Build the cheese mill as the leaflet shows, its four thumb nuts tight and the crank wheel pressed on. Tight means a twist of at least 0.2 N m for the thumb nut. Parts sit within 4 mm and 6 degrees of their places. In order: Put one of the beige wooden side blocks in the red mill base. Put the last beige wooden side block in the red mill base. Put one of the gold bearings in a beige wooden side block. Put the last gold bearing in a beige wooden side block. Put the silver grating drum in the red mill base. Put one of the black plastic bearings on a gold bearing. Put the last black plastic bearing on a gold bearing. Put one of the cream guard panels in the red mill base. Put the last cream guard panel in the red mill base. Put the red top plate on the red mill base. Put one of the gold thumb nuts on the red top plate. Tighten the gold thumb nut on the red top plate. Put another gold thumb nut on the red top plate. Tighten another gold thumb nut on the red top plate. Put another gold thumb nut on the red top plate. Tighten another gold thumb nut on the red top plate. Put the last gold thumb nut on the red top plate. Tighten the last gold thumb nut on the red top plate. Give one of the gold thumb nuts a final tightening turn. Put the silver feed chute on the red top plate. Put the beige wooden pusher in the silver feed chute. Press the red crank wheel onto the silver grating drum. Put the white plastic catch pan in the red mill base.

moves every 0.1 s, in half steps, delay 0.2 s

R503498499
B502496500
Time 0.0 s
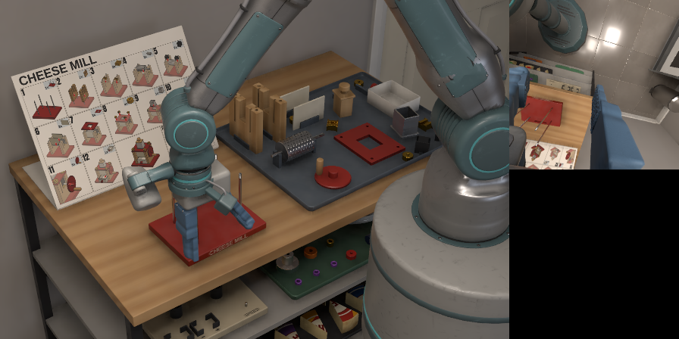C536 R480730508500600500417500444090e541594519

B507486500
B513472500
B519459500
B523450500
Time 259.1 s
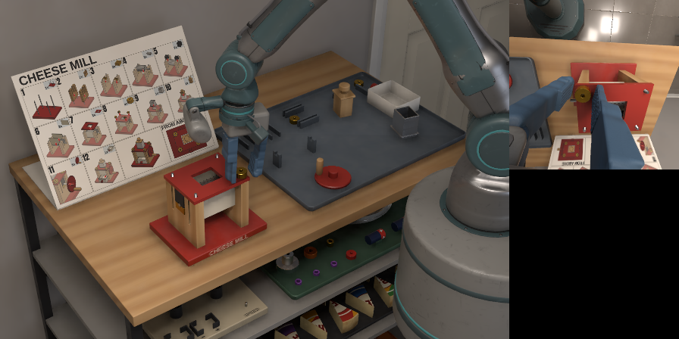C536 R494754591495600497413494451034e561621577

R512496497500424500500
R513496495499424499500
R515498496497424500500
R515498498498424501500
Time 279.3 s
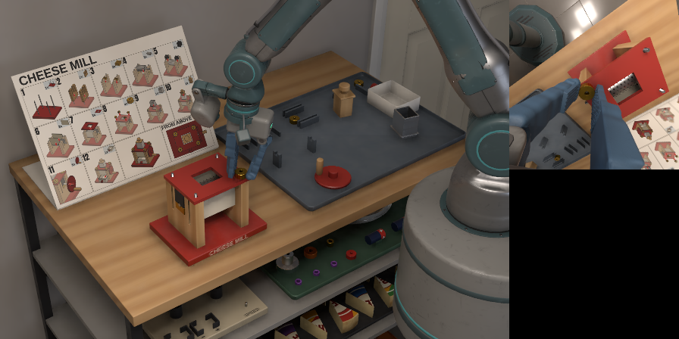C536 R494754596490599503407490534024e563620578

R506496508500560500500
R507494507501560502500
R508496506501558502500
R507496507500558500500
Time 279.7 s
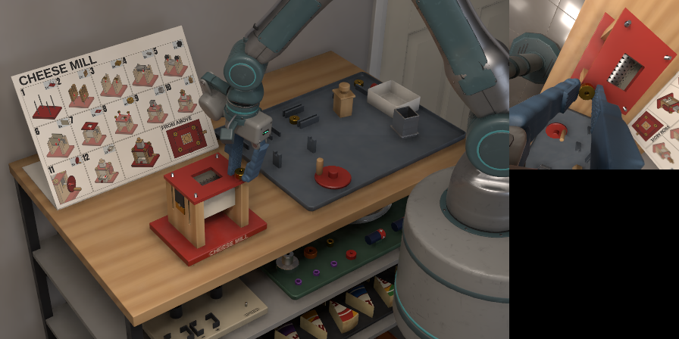C536 R495754597493599507430490570024e562620577

R508496506500558500500
R509496505500554500500
R506496505500536500500
hold
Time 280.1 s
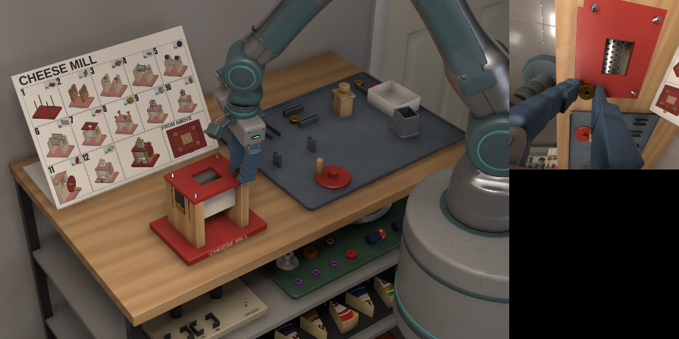C536 R496754598496599509464490593024e562620577

hold
hold
R502498501500500500500
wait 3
R502498499500500500500
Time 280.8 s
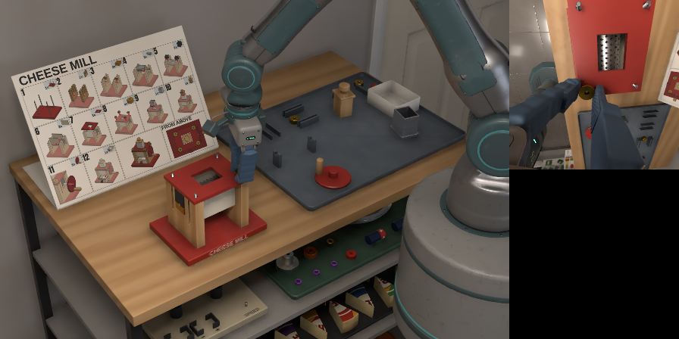C536 R496754598497600509471490595024e562620577

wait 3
R502498499500500500514
R502498499500500500510
hold
hold
R504496501
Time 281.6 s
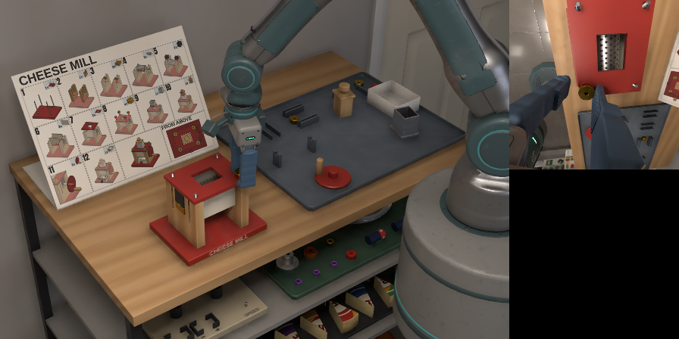C536 R496755598497600509471490595034e561620576

R503496505500498500500
R500494508500490500500
R495496505500464500500
R492496500500436500500
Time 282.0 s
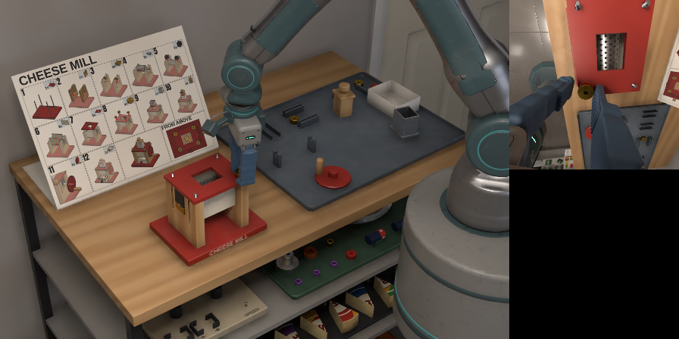C536 R496754599497600509468490594034e562620577

R493496495502422501500
R492496493501422503500
R495498491499422502500
R496498490500422500500
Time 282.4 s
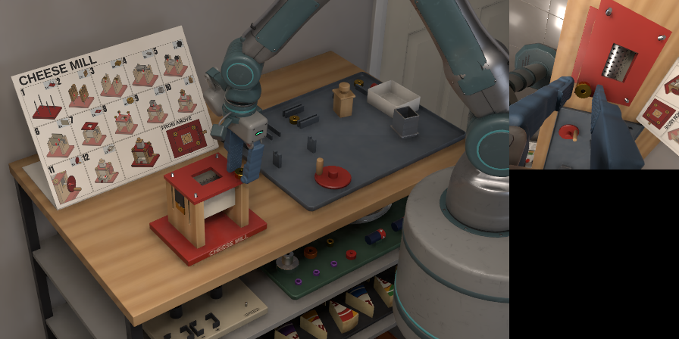C536 R494754598492599507426490567034e562620577

R497498490500420500500
R498498488500420500500
R500498487498420501500
R502498487498422500500
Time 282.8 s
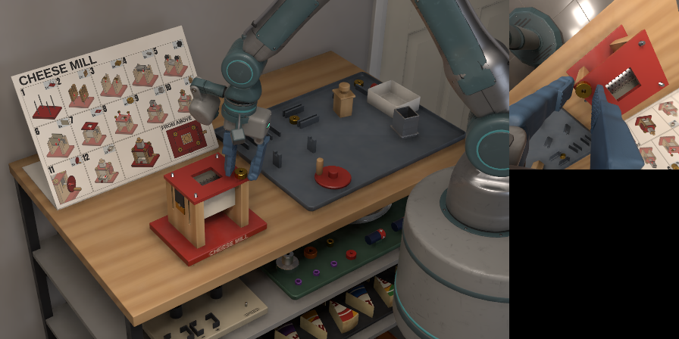C536 R493754596490600502402490516034e562620578

R503496488500422502500
R505496486500420502500
R507496487500420500500
R509498488500422500500
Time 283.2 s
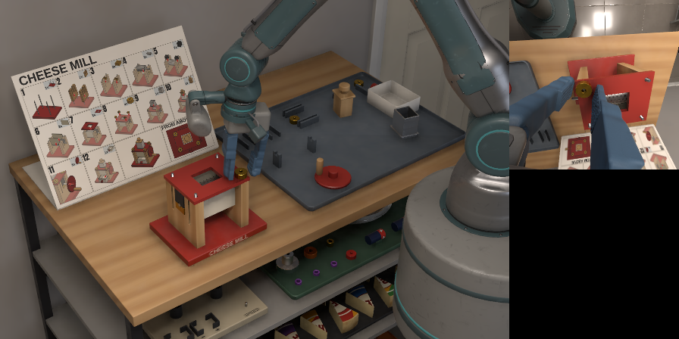C536 R493754593490599496409490461034e562620578

R510498490500422500500
R513498490498420499500
R513498493500420500500
R514498492500422500500
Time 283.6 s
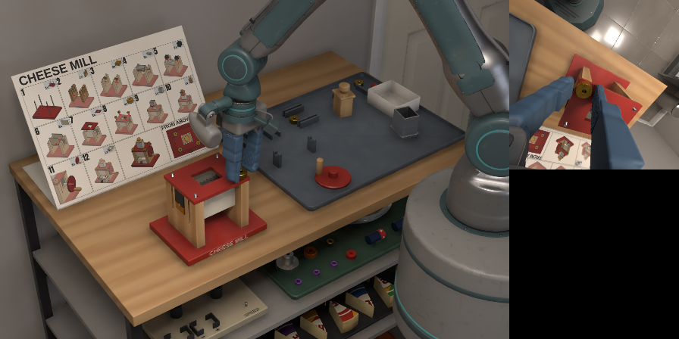C536 R494754591495599492445490417034e561621579

R515498494500422500500
R514496497500422500500
R515498501500422500500
R514498501500420500500
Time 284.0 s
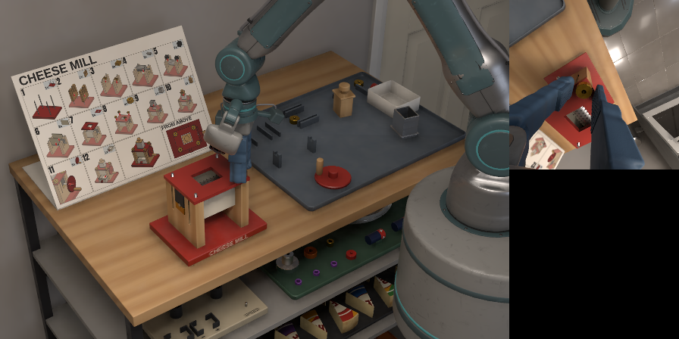C536 R496754590500600490498490401034e560621579

R514498503500420500500
R514496503500422498500
R515496506501422498500
R513496510500422500500
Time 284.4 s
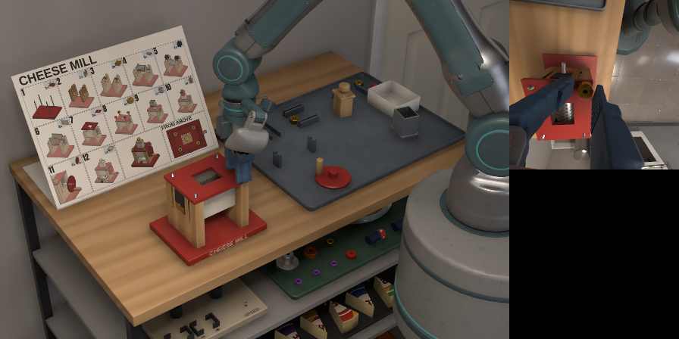C536 R499754591505600492552490415034e560622579

R511496511500422500500
R510496510500422500500
R507498510500420500500
R506498511500420500500
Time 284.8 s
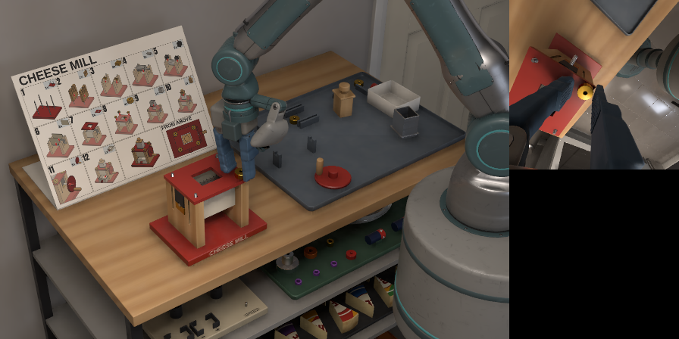C536 R501754593509599496590490457034e560622578

R504498511500422500500
R502498510500422500500
R501498510500422500500
R497498510502422500500
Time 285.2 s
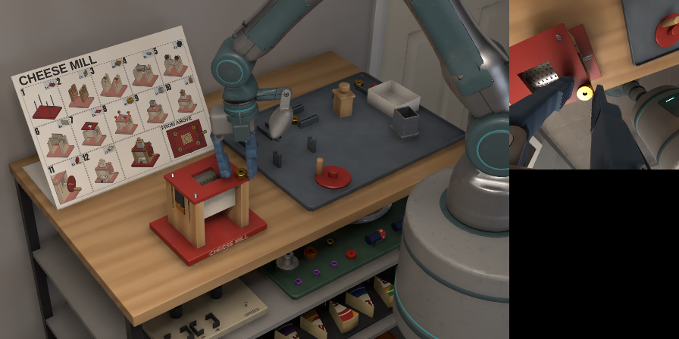C536 R501754595510599501599490513034e559622578

R496496507502422500500
R494496504500428500500
R496498502500456500500
hold
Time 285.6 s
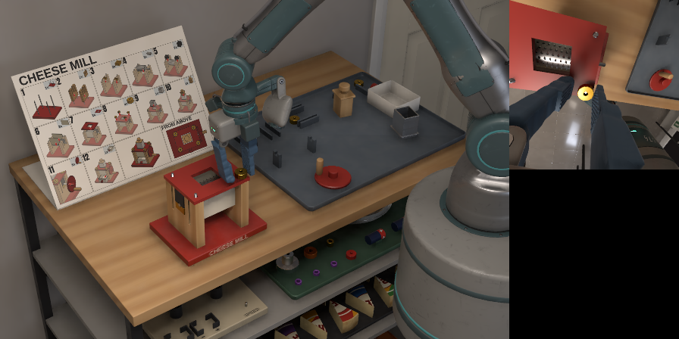C536 R500754597508599507577489563034e559622577

hold
hold
hold
R501498498500500500492
hold
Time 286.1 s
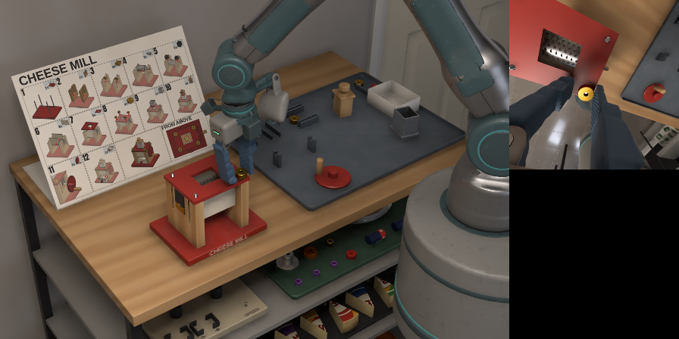C536 R499754597508599507573489568034e559622577

hold
hold
R504498498500500503474
hold
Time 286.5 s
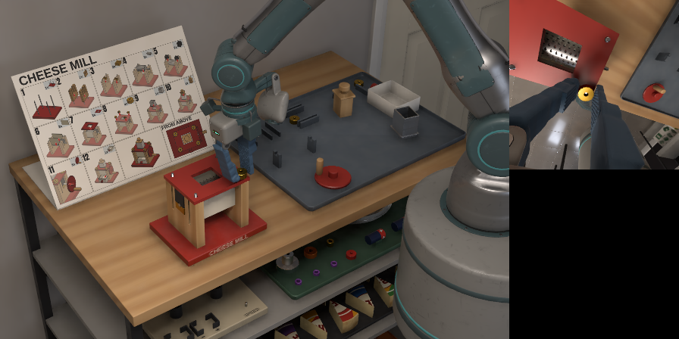C536 R499754597508599507573489568026e559622577

hold
hold
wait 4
R505498497500524500500
R507498495500548500500
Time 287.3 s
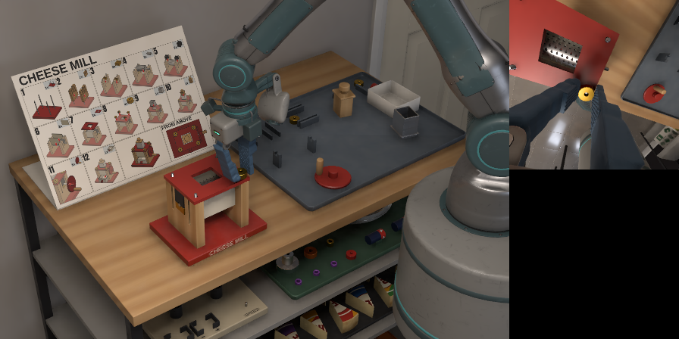C536 R499754597507599507573490568024e559622577

R508498493500558500500
R507496493500558500500
R506496492498560499500
R505496491498560499500
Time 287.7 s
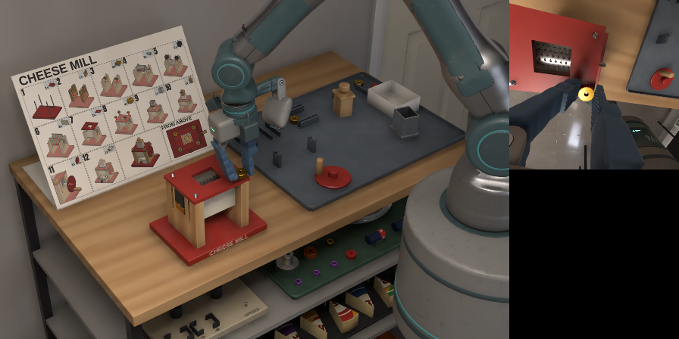C536 R500754596509599505590490541024e559622577

R504496493500558500500
R501496492500558500500
R500496492500560500500
R499496492500560500500
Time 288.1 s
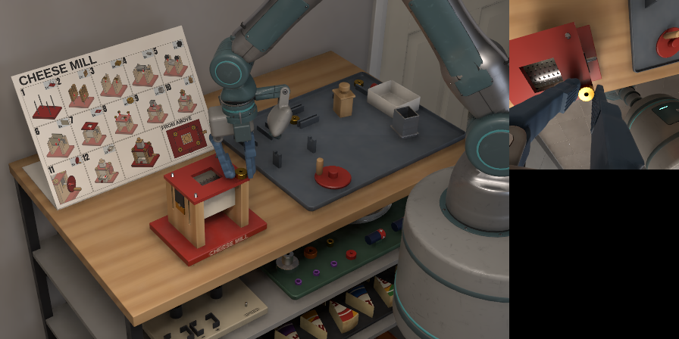C536 R501754595511599500599489500024e559622578

R500498492500558502500
R499498492501558502500
R499498492500558500500
R498498492500558500500
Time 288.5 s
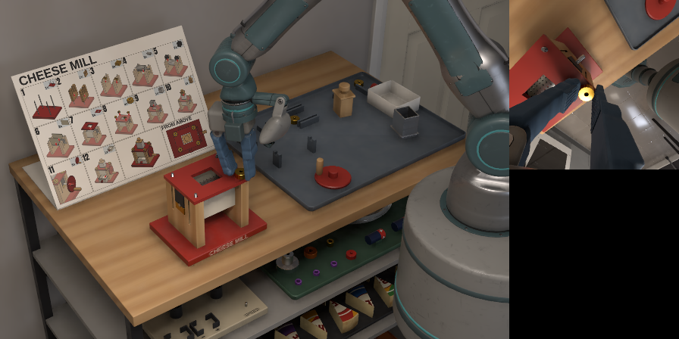C536 R500754593510599496590490458024e559622579

R495498494498558501500
R495498494499558501500
R494498495500560503500
R493498495502560501500
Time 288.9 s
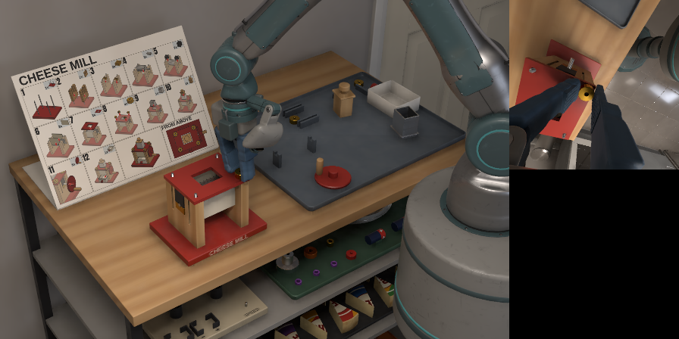C536 R500754592508599492565489425024e559622579

R493496496500558500500
R494496498499558502500
R492496500499558502500
R492498500502558502500
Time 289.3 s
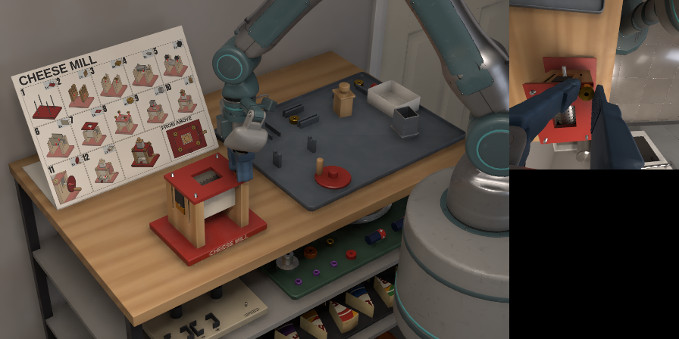C536 R498754591504599490527489404024e560622579

R492498501502558502500
R492498502500558502500
R492498503500558502500
R493498504500558502500
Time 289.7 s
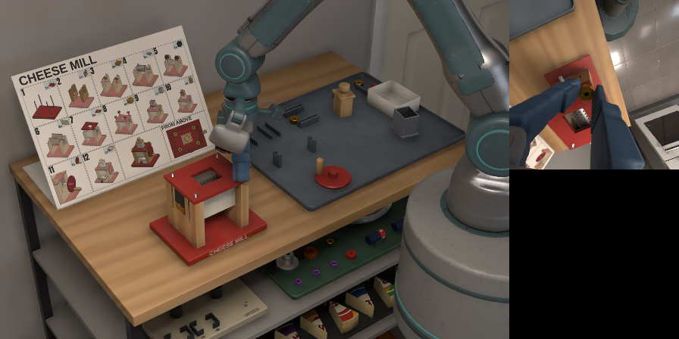C536 R497754591499599490485490402024e561621580

R493498505501558502500
R492498506501560502500
R493498507501560502500
R493498508501558502500
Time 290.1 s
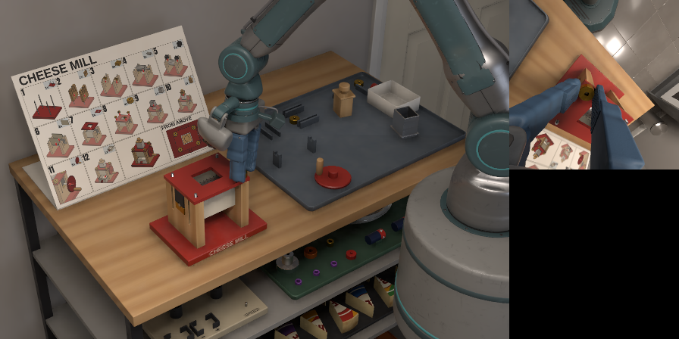C536 R496754592495599491446490417024e561621579

R494498508501558501500
R495498509502558501500
R496496509502558501500
R496496512502558501500
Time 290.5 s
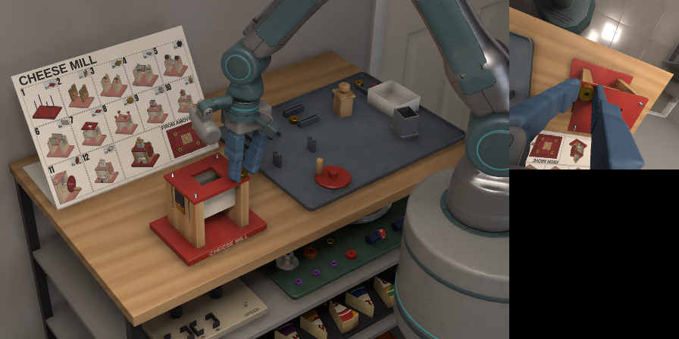C536 R495754593492599494416490447024e562620579

R498496512502558501500
R497496512502558501500
R498496512502558500500
R499496512502558502500
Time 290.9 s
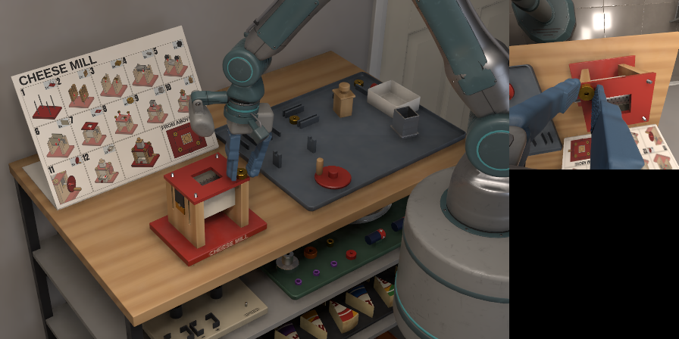C536 R494754594490600498401490487024e562620578

R501496510502558502500
R502496510502558502500
R503496510500558500500
R504496509500558500500
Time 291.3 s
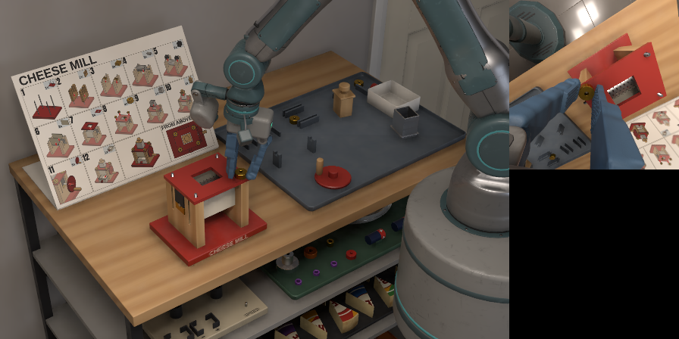C536 R494754595491600503407490534024e562620577

R505496509501558502500
R506496508503558501500
R506496508503558500500
R507498507500558500500
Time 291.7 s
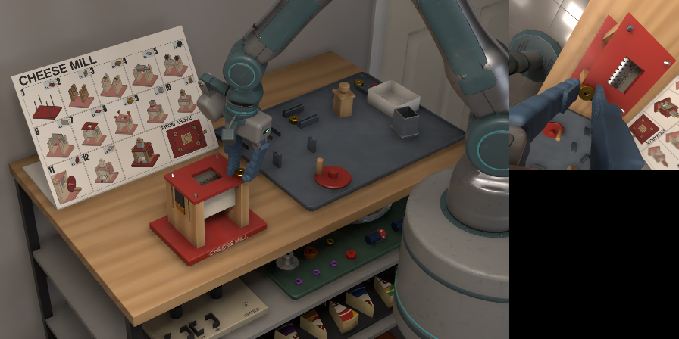C536 R495754597492600506426490566024e562620577

R507498508500558500500
R508498507500556500500
R506496505502536501500
hold
